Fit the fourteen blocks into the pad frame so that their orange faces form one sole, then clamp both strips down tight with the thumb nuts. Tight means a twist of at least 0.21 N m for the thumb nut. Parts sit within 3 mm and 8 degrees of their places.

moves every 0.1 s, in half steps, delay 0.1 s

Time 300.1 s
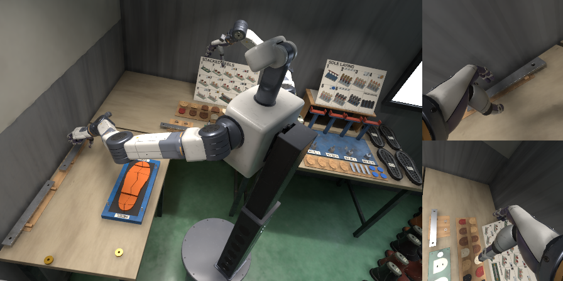C543 R532658580500600500426500567096t515488623i521606624m504606625r487607622l472604602e622653566 L375751484480598502598520490066t515494624i523413625m506413625r490460566l479461559e449676415

hold
L498500501
hold
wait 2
L498502501
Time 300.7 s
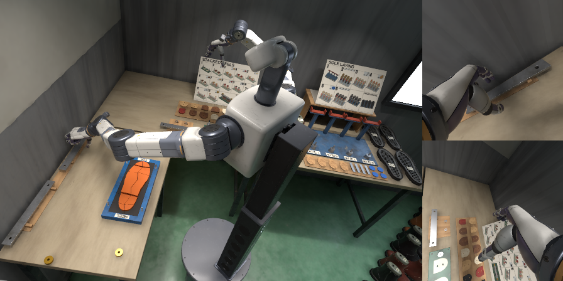C543 R532658580500600500426500567096t515488623i521606624m504606625r487607622l472604602e622653566 L373752484479598502597521491066t515494624i523413625m506413625r490460566l479461559e450676417

L496506502
L494510501
L494512501
L496512500
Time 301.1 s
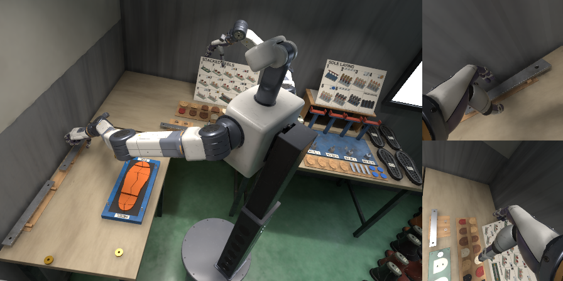C543 R532658580500600500426500567096t515488623i521606624m504606625r487607622l472604602e622653566 L372753484479598502597521491066t515494624i523413625m506413625r490460566l479461559e451677419

L498512501
L500512500
L500514500
L500514500
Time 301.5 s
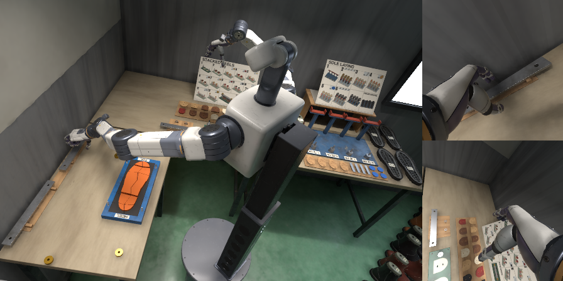C543 R532658580500600500426500567096t515488623i521606624m504606625r487607622l472604602e622653566 L372756484479598502597521491066t515494624i523413625m506413625r490460566l479461559e452678421

L500512500
L499510498
L500510500
L500510500
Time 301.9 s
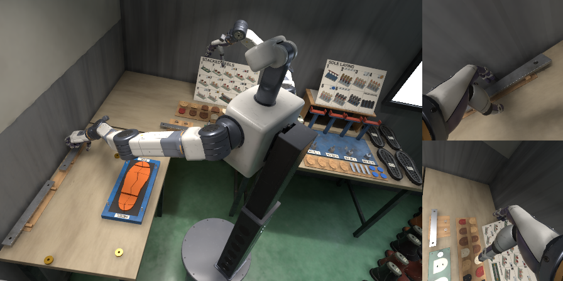C543 R532658580500600500426500567096t515488623i521606624m504606625r487607622l472604602e622653566 L372758484479598502597521491066t515494624i523413625m506413625r490460566l479461559e453680423

L500508500
L500506500
hold
hold
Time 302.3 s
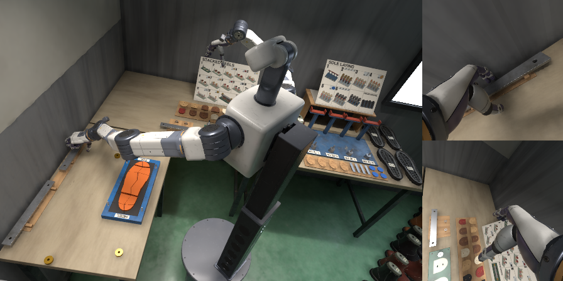C543 R532658580500600500426500567096t515488623i521606624m504606625r487607622l472604602e622653566 L372760484479598502597521491066t515494624i523413625m506413625r490460566l479461559e454681424

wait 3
L500502500t500495500i500506500m500505500
L499502498
L500502500499500498500t500495500i500506500m500505500
L500502500498500496500t500495500i500501500m500505500
Lm500505500
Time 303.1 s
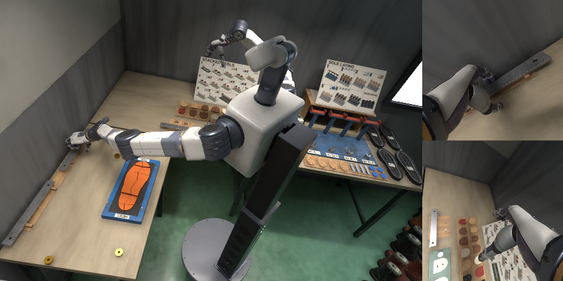C543 R532658580500600500426500567096t515488623i521606624m504606625r487607622l472604602e622653566 L372760484480598502598520491056t515489624i523419625m506418625r490460566l479461559e454681424

L500502500500500496500t500496500m500499500
Lt500496500m500498500
Lt500496500
L500498500499500498500t500496500
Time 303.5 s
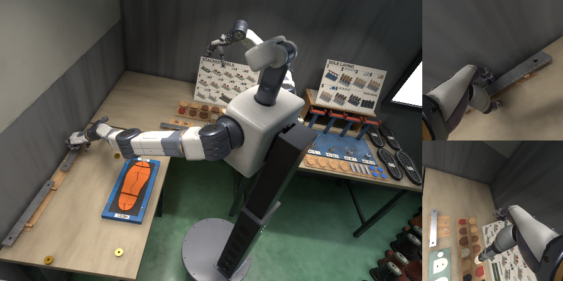C543 R532658580500600500426500567096t515488623i521606624m504606625r487607622l472604602e622653566 L372760484482598502598518491050t515484624i523419625m506418625r490460566l479461559e454681425

Lt500496500
Lt500496500
Lt500497500
Lt500497500
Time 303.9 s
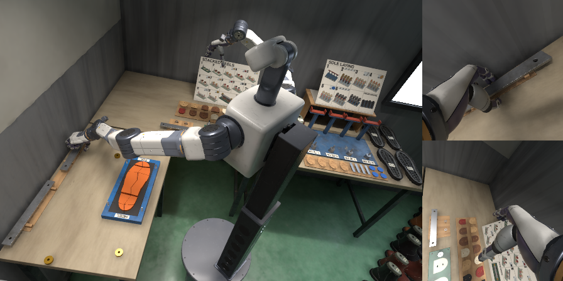C543 R532658580500600500426500567096t515488623i521606624m504606625r487607622l472604602e622653566 L372760484483598501598517491046t515479624i523419625m506418625r490460566l479461559e454680425

Lt500497500
Lt500497500
Lt499497500
Lt499497500
Lt500497500
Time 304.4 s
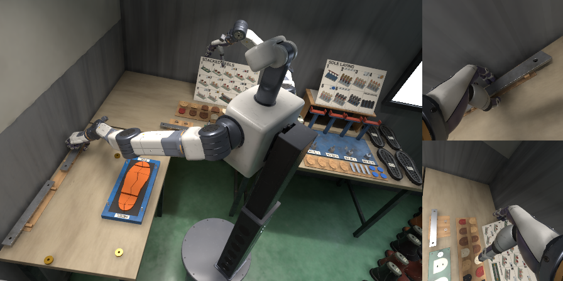C543 R532658580500600500426500567096t515488623i521606624m504606625r487607622l472604602e622653566 L372760484483598501598517491041t515475624i523419625m506418625r490460566l479461559e454680425

Lt500497500
Lt500497500
Lt500497500
Lt500497500
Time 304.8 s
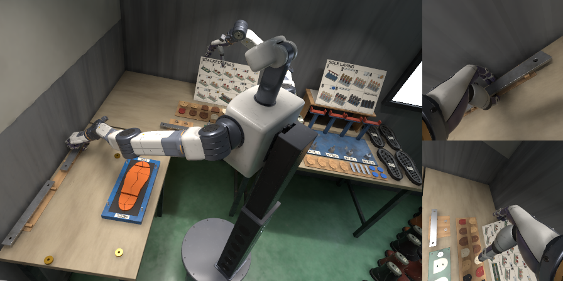C543 R532658580500600500426500567096t515488623i521606624m504606625r487607622l472604602e622653566 L372760484483598501598517491038t515471624i523419625m506418625r490460566l479461559e454680425

Lt500497500
hold
Lt500498500
Lt500497500
hold
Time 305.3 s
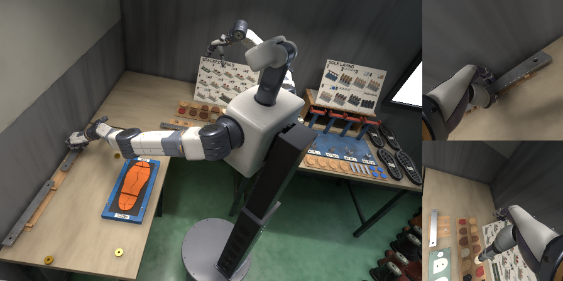C543 R532658580500600500426500567096t515488623i521606624m504606625r487607622l472604602e622653566 L372760484483598501598517491034t515468624i523419625m506418625r490460566l479461559e454680425

Lt500497500
Lt500497500
Lt500494498i500504500m500504500
Lt502484493i499510499m500510498r500500498l501499498
Lt503473487i499516498m500515496r500500497
Lt504471486i499516498m499515496r500500497l501500497
Li499517497m499515496r500500497l500500498
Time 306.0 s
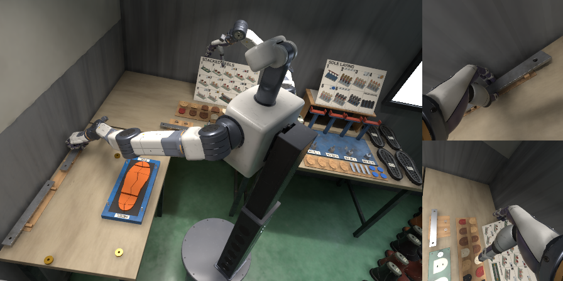C543 R532658580500600500426500567096t515488623i521606624m504606625r487607622l472604602e622653566 L372760484483598501598517491027t516462623i524421625m506421625r490460563l479460557e454680425

Lt503472486r500500497l500500498
Lr500500497l500500498
Lr500499497l500499498
hold
Lr500499497l500499498
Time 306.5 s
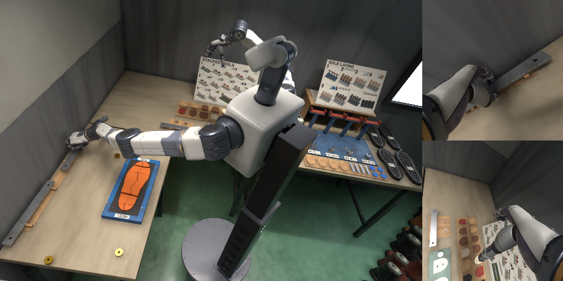C543 R532658580500600500426500567096t515488623i521606624m504606625r487607622l472604602e622653566 L372760484483598501598517491026t515462623i524421625m506421625r490459558l479459553e454680425

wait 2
L500498500r500499499l500499499
L500496500
L500492500
L501490502r499499499
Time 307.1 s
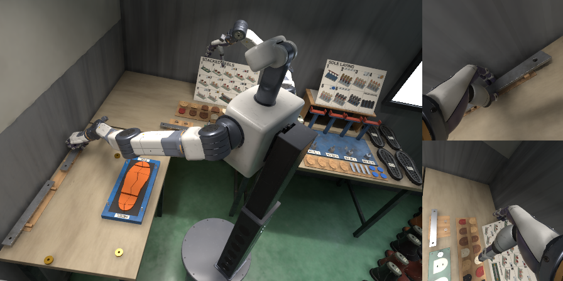C543 R532659580500600500426500567096t515488623i521606624m504606625r487607622l472604602e622653566 L372760484483598501598517491026t515462623i524421625m506421625r490458556l478458551e454680425

L503486501
L504484500
L506480499
L508478498
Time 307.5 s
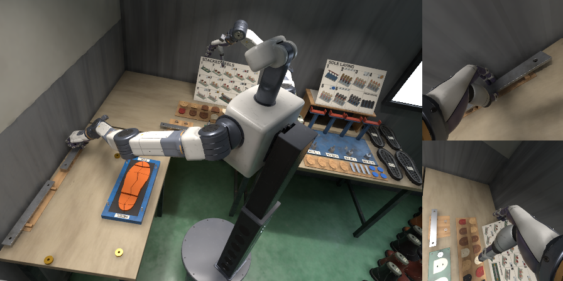C543 R532658580500600500426500567096t515488623i521606624m504606625r487607622l472604602e622653566 L373757484483598501598517491026t515462623i524421625m506421625r489458556l478458551e452679422

L511478499
L513480498
L513484500
L513488498
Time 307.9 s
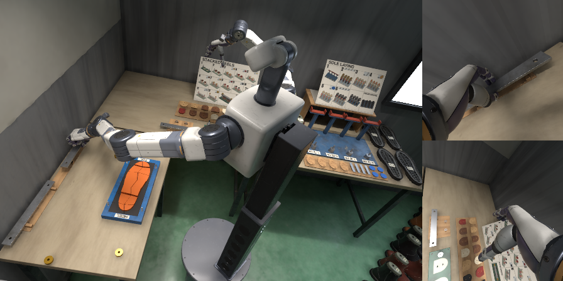C543 R532658580500600500426500567096t515488623i521606624m504606625r487607622l472604602e622653566 L375753484483598501598517491026t515462623i524421625m506421625r489458556l478458551e450677417

L511494499
L506496499
L504500498t502488494i499508498m500508498r500499500
Lt501494499i499507499m500505500
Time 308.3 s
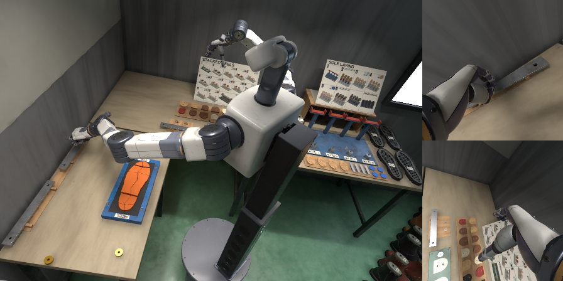C543 R532658580500600500426500567096t515488623i521606624m504606625r487607622l472604602e622653566 L377752484482598501598518491000t517440613i523434623m506435621r489457556l478458551e450676415

L498500501t498521511i501499502m501498504r501502510l501503508
L498500501t498519510m501498504
Lt498514508i501500502m500500503
Lt499503502i500503501m500504501l500500502
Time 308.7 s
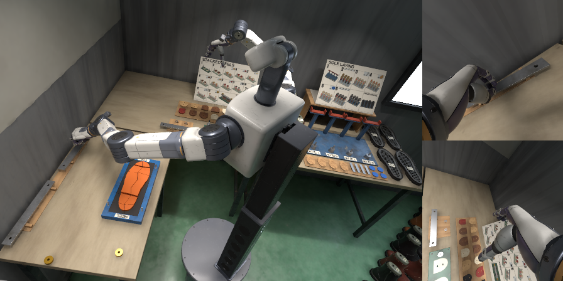C543 R532658580500600500426500567096t515488623i521606624m504606625r487607622l472604602e622653566 L376752484483598501598517491007t515456623i524433625m506435625r490459565l479461559e450676416

Li500505500m500505500
Li500507500m500506500
Lt500514500i500498500m500496500
L498500501t500527500i500484500m500482500
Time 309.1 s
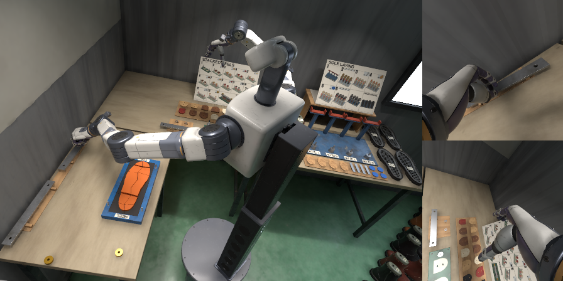C543 R532658580500600500426500567096t515488623i521606624m504606625r487607622l472604602e622653566 L376752484483598501598517491002t515457624i524439626m506441626r490459566l479461560e450676416

L496502500499502498500t500531500i500477500m500476500
L494504501501504497500
L493504499501504497500
L493506499500504496500
